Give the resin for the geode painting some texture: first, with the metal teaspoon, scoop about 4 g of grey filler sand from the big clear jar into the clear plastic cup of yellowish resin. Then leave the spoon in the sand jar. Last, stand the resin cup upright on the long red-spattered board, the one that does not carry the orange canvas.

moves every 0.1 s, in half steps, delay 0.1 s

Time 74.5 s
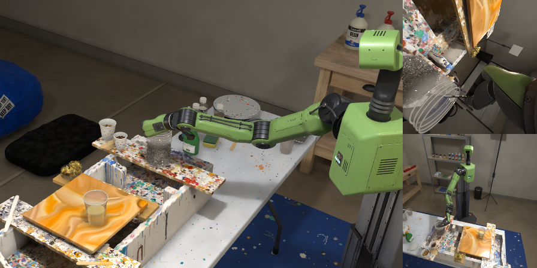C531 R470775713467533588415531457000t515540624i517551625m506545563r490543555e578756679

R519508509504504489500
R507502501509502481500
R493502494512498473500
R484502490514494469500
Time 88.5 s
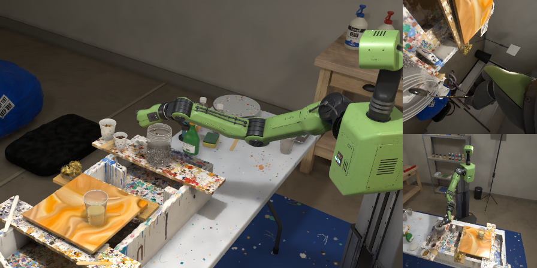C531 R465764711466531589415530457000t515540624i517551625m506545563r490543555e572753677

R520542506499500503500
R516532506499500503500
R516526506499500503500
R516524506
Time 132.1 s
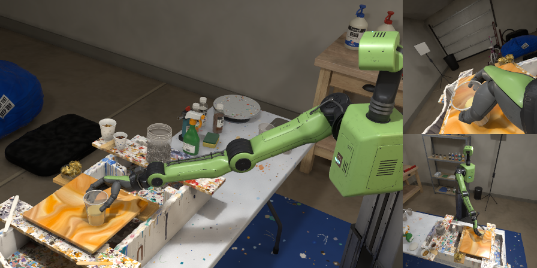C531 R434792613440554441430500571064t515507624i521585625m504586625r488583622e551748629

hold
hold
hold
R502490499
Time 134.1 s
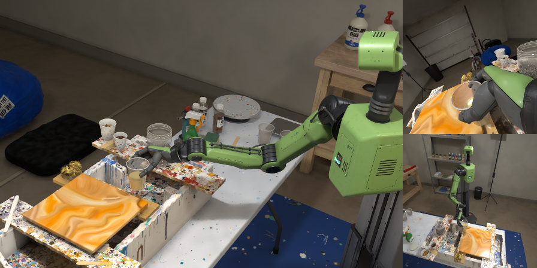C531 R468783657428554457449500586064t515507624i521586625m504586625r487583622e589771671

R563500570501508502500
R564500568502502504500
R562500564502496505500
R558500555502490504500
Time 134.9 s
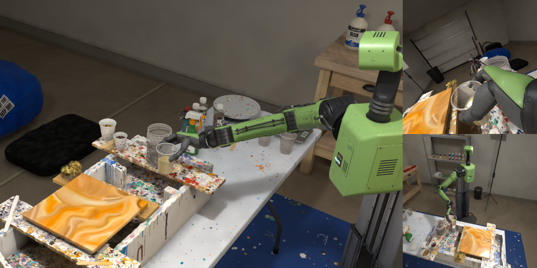C531 R490783680429552453443496582064t515507625i521586625m504586625r487583622e609749703

R519500509501472497500
R519500509501472497500
R518502510500474496500
R518504511500474496500
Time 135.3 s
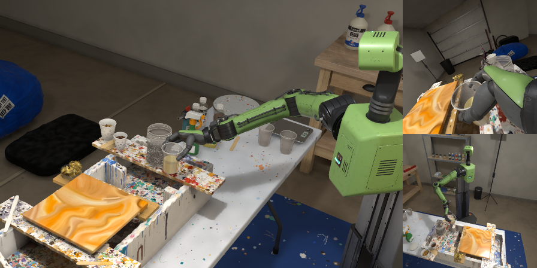C531 R495783682441553439427497569064t515507625i521586625m504586625r487583622e609736710

R520506515501474497500
R521508521501476497500
R524510524500478496500
R529512529500480496500
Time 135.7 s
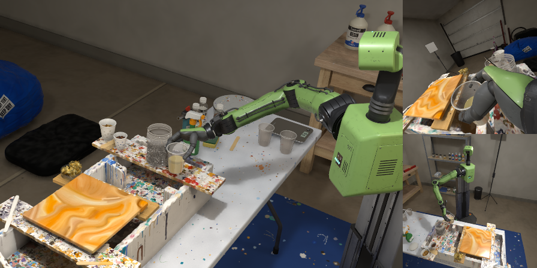C531 R500785685456554429415499552064t515507625i521586625m504586625r487583622e608727712

R532514532501480497500
R538516535501480497500t499512499
R542518538499482498500
R543522537500486500500
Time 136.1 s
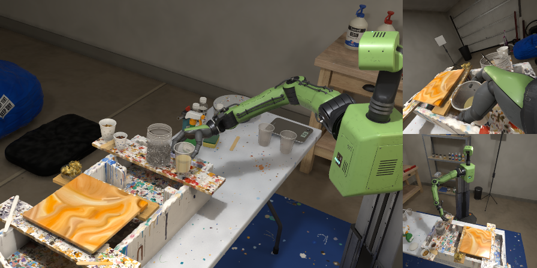C531 R508788692468555423408501539064t514507624i521585625m504586625r487583622e608726713

R542524534500490500500
R531520525500496500500
R520516515499500503500
R510510507
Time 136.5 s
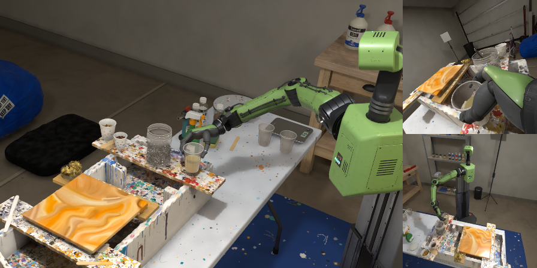C531 R515793698472555421406501534064t514507624i521585625m504586625r487583622e610728712

Rt502512500
hold
hold
hold
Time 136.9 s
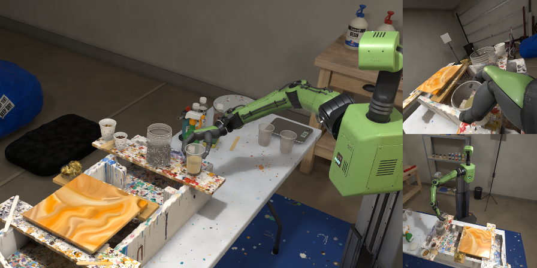C531 R517794699471554421406500534064t514507624i521585625m504586625r487583622e611730712

hold
hold
hold
hold
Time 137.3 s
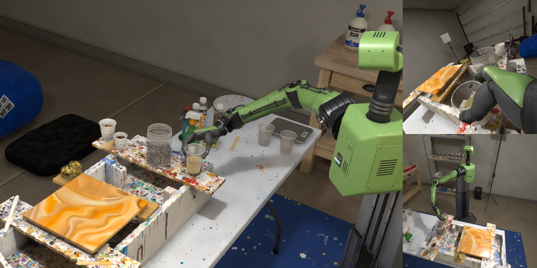C531 R517794699471554421406500534064t514507624i521585625m504586625r487583622e611730712

hold
R500504500500502500500
R502512499500506500500
R502514499500506500500
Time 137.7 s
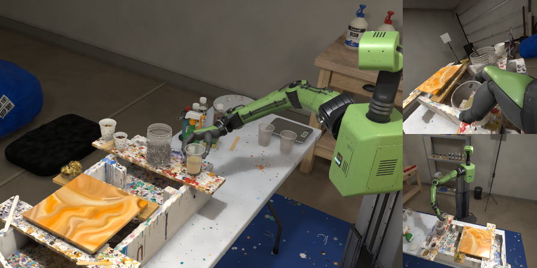C531 R516794699471555421406500535064t514507624i521585625m504586625r487583622e611730712

R502512499500506500500
R500510500
R499508498500504500500
R499506498
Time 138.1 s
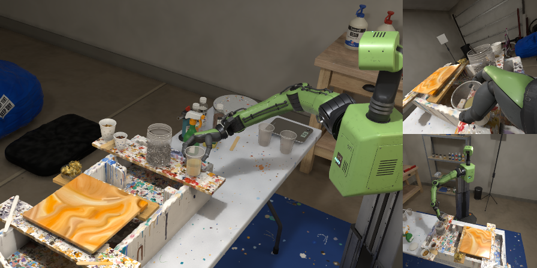C531 R517797700468554423408500539064t514507624i521585625m504586625r487583622e613732711

R500504500500502500500
hold
R500500500
hold
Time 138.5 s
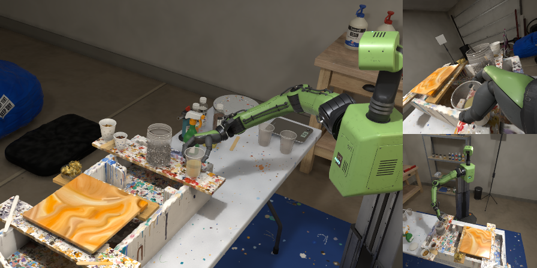C531 R517798699466554423408500540064t515507624i521585625m504586625r487583622e613733711

hold
Rt500510500i500494500m500497500
Rt500504500i500498500m500499500r500499500
Rt500499500i500501500m500501500r500501500
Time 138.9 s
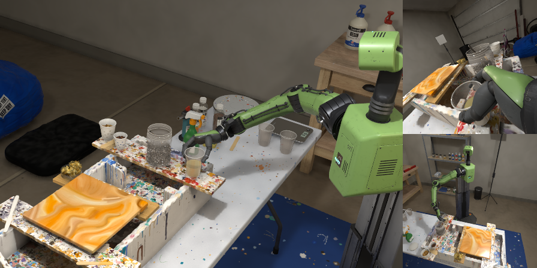C531 R517798699466554423408500540064t515507624i521585625m504586625r487583622e613733711

Rt500498500i500502500m500502500r500502500
Rt500497500i500503500m500503500r500504500
Rt500497500i500504500m500504500r500505500
Rt500490500i500511500m500510500r500514500
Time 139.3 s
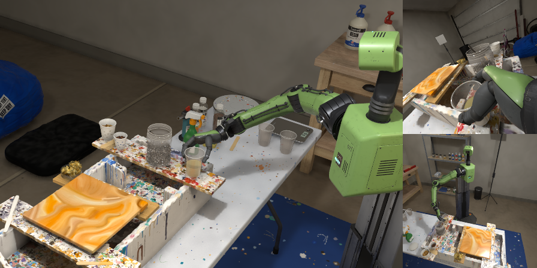C531 R517798699466554423408500540070t515503624i521588625m504589625r487586622e613733711

Rt501483498i500517499m500516500r500520500
Rt501487499
hold
Rm500502500
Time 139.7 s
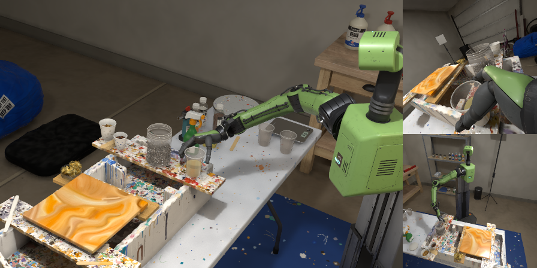C531 R517798699466554423408500540096t515488623i521605624m504604625r487605622e613733711

hold
hold
hold
hold
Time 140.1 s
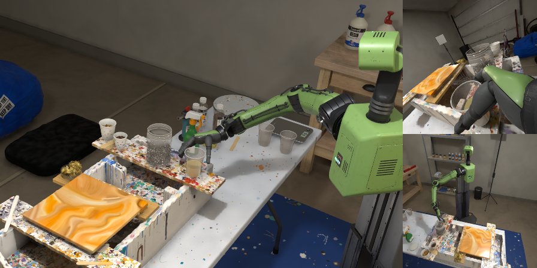C531 R517798699466554423408500540096t516487623i521605625m504606625r487607622e613733711

hold
hold
hold
hold
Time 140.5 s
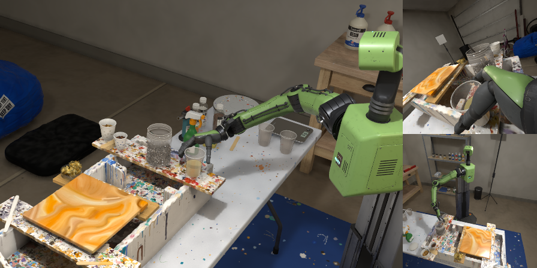C531 R517798699466554423408500540096t516487623i521605625m504606625r487607622e613733711

hold
hold
hold
hold
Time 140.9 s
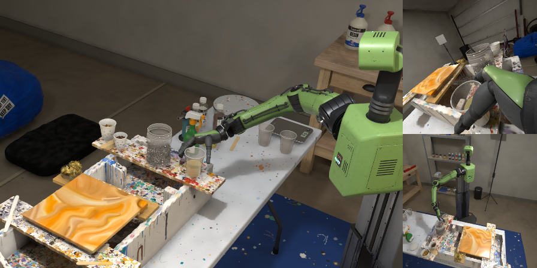C531 R517798699466554423408500540096t516487623i521605625m504606625r487607622e613733711

hold
hold
hold
hold
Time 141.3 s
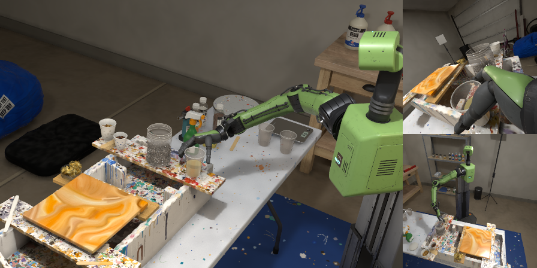C531 R517798699466554423408500540096t516487623i521605625m504606625r487607622e613733711

hold
hold
R502490510499496498500
R507478521497492497500
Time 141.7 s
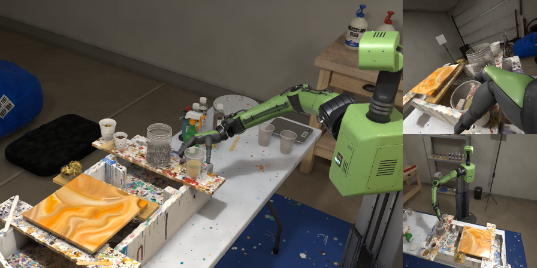C531 R517798699466554423408500540096t516487623i521605625m504606625r487607622e613733711

R511464534495490498500
R516456545493488499500
R519448551493486499500
R521446552493488499500
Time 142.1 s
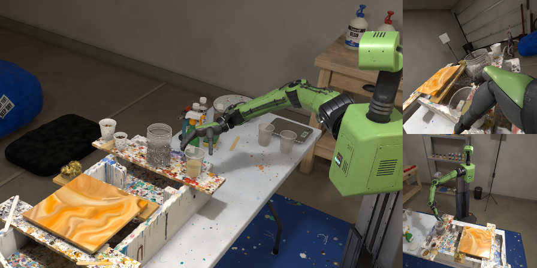C531 R519791706473552419406503534096t516487623i521605625m504606625r487607622e610728712

R521446550494490501500
R522448547494492501500
R517456538
R512468527498496501500
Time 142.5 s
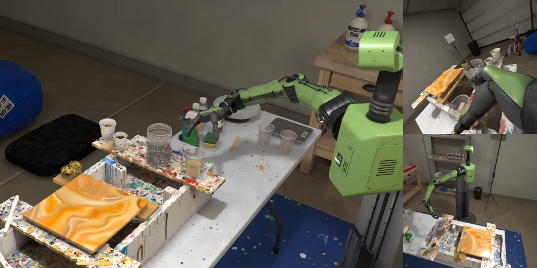C531 R523780717479549415404504527096t516487623i521605625m504606625r487607622e607724713

R507482515
hold
hold
hold
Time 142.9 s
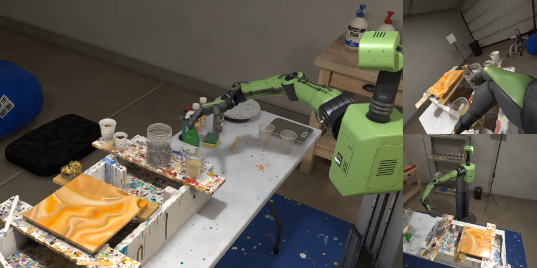C531 R525776721480548415403504525096t516487623i521605625m504606625r487607622e606722713

hold
hold
hold
hold
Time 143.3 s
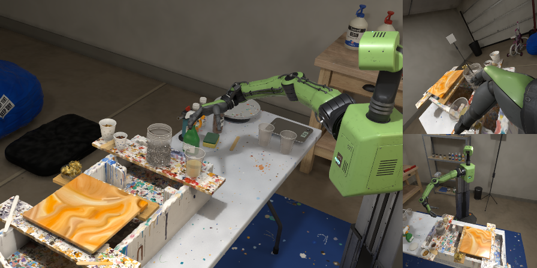C531 R525776721480548415403504525096t516487623i521605625m504606625r487607622e606722713

hold
hold
hold
hold
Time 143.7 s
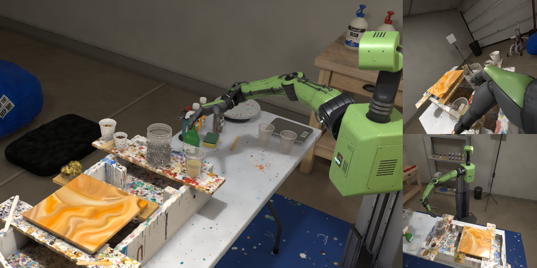C531 R525776721480548415403504525096t516487623i521605625m504606625r487607622e606722713

hold
hold
hold
hold
